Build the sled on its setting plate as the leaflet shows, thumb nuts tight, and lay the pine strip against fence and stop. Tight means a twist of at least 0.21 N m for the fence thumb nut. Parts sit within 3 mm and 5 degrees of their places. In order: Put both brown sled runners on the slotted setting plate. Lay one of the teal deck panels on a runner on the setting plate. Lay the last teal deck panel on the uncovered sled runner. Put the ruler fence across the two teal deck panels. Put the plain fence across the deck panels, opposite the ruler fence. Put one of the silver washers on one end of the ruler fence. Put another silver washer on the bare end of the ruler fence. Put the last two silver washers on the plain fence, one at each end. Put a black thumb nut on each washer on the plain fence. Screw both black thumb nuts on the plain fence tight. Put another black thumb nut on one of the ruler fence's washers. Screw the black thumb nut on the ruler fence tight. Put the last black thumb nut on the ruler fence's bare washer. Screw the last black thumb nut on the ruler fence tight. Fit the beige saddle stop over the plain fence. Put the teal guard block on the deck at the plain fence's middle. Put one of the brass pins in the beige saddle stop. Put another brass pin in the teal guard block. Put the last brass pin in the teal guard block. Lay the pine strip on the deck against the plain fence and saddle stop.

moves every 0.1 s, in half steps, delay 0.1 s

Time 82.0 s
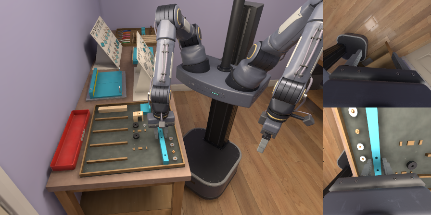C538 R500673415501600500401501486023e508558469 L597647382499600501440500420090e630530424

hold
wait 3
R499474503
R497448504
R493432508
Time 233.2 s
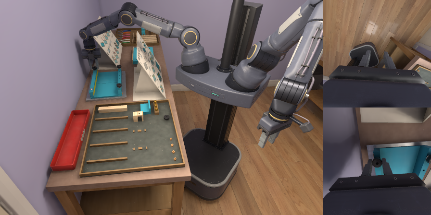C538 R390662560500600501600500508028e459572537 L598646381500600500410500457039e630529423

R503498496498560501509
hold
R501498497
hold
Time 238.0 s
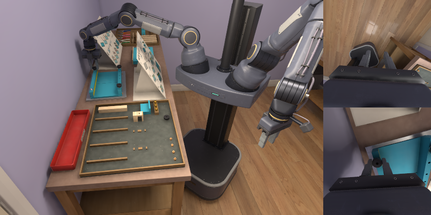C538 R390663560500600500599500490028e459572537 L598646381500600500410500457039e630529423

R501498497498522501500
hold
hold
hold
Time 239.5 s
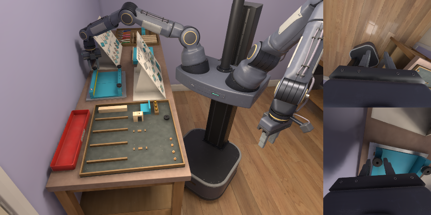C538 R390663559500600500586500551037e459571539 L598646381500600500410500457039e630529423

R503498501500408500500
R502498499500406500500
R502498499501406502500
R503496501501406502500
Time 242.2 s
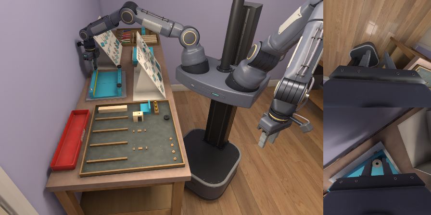C538 R390663560500600500545500590028e459571541 L598646381500600500410500457039e630530423

R503498496500594500500
R503498496498592501500
R503498496498592501500
R503498496498594501500
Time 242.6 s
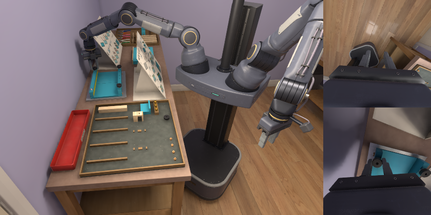C538 R390663560500600500592500539028e459572538 L598646381500600500410500457039e630530423

R503498496498594501500
R503498496498586501515
R501498497498556501509
R501498497498522501500
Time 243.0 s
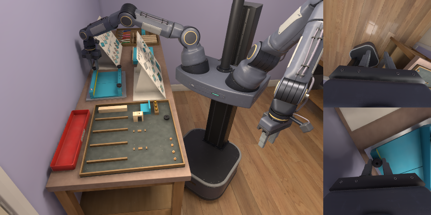C538 R390663560500600500596500474028e458573536 L598646381500600500410500457039e630530423

hold
hold
hold
hold
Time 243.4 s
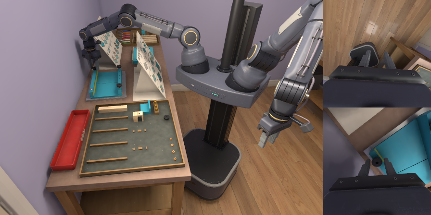C538 R390663559500600500594500465037e458573535 L598646381500600500410500456039e630530423

hold
R503498501500462500500
R503498501500424500500
R503498501500408500500
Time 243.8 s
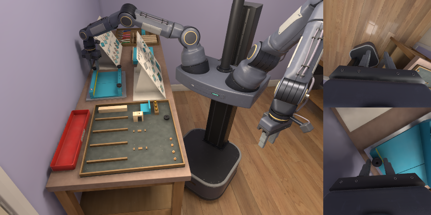C538 R390663559500600500598500483037e458573536 L598646381500600500410500457039e630530423

R503498501501406502500
R503496501501406502500
R503496501500408500500
R503498501500406500500
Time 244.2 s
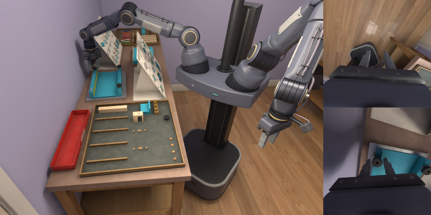C538 R390663559500600500587501550037e459571539 L598646381500600500410500457039e630530423

R502498499500406500500
R502498499501406502500
R501498502501408502500
R503498501500408500500
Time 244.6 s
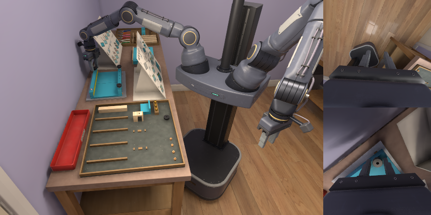C538 R390663559499600500533500594037e460571542 L598646381500600500410500457039e630530423

R503498501500416500500
R503498501500446500500
R503498501500480500500
hold
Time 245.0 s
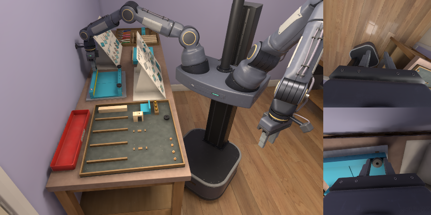C538 R390663559500600500484500599037e460571545 L598646381500600500410500457039e630530423

R502498499500500500483
hold
hold
hold
hold
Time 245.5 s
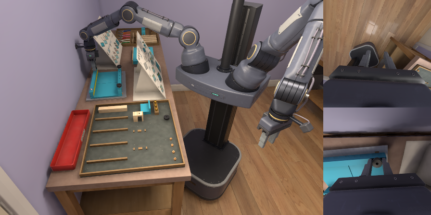C538 R390663560500600500484500599028e460571545 L598646381500600500410500457039e630530423

hold
R504496498500500500491
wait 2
R504496498500508500500
R504498498500522500500
R504498498500546500500
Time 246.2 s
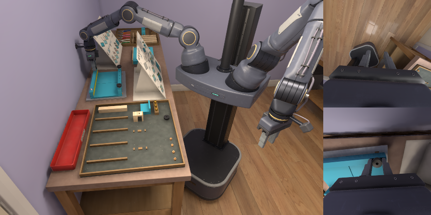C538 R390663560500600500488500599028e460571545 L598646381500600500410500457039e630530423

R504496498500566500500
R504496498500566500500
R504496498500554500500
R504496498500532500500
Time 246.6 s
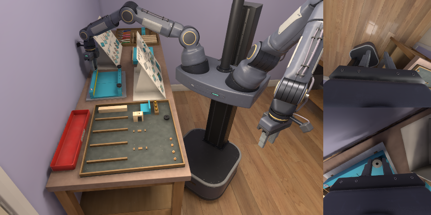C538 R390663560500600500529500596028e460571543 L598646381500600500410500457039e630530423

hold
hold
R504498498500502500514
R504498498500502500511
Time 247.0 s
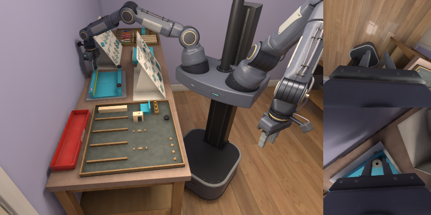C538 R390663560500600500538500593028e460571542 L598646381500600500410500457039e630530423

hold
R502496499
hold
hold
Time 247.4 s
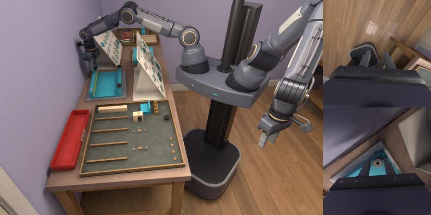C538 R390663559500600500538500592039e459571542 L598646381500600500410500456039e630530423

hold
R504472500
R504446496
R511428486500498500500
R520422472500496500500e524442477
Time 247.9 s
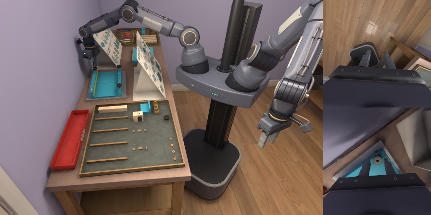C538 R391658559500600500538500592039e461567542 L598646381500600500410500457039e630530423

R530430452500492500500
R538446432500490500500
R547466419500488500500
R552484412500486500500
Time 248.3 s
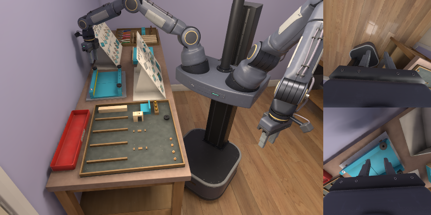C538 R396643549499600500534500594039e467554536 L598646381500600500410500456039e630529423

R554494406500486500500
R553496405500486500500
R554498406499486498500
R555498404499484498500
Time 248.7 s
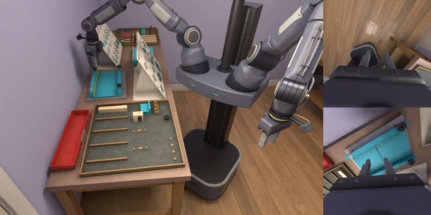C538 R407641529499600500524500597039e475543529 L598646381500600500410500457039e630529423

R553498405500484500500
R552498407500486500500
R555498408500486500500
R557498407500486500500
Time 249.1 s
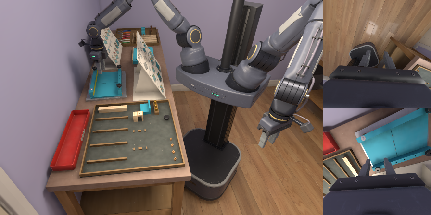C538 R419641508499600500513500599039e482538523 L598646381500600500410500457039e630529423

R559498413500486500500
R566498412499484498500
R570498416499484498500
R574498419500484500500
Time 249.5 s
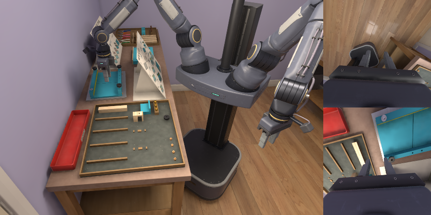C538 R431641489499600500501500600039e487534516 L598646381500600500410500457039e630529423

R577498426498484501500
R583498432500484500500
R586498440500486500500
R591500444500486500500
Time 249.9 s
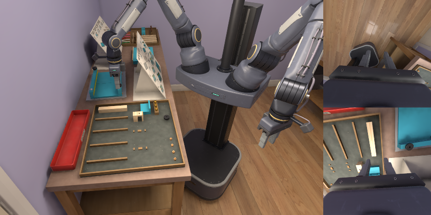C538 R448641472499600500489500599039e494531511 L598646381500600500410500457039e630529423

R594500451499484498500
R597500457499484498500
R601498461500484500500
R600498468500486500500
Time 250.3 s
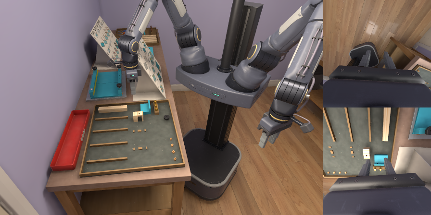C538 R469641460499600500478500597039e502528507 L598646381500600500410500457039e630529423

R606502474499486498500
R606508479499486498500
R603524483500486500500
R592542483500486500500
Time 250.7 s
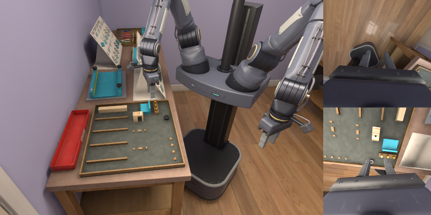C538 R491642454499600500467500595039e510525504 L598646381500600500410500457039e630529423

R570568488499490498500
R550586493499494498500
R526580498
R511562499498498501500
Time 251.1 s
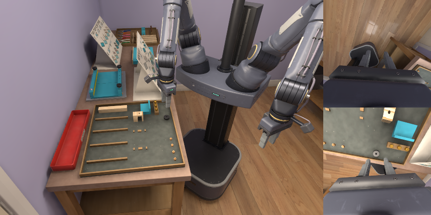C538 R507656451499600500460499592039e515530491 L598646381500600500410500457039e630529423

R501534502
hold
R500498504
hold
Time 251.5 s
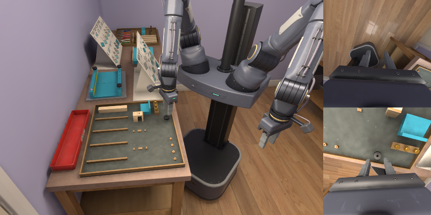C538 R508665451499600500459500591039e515535484 L598646381500600500410500457039e630529423

hold
hold
R498500501
R496500502
hold
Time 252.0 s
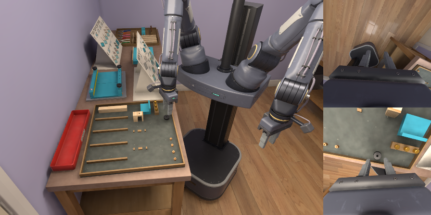C538 R508665451499600500459500591039e515535484 L598646381500600500410500457039e630529423

hold
hold
R499514503499504498500
R496530502501508497500
R496538502
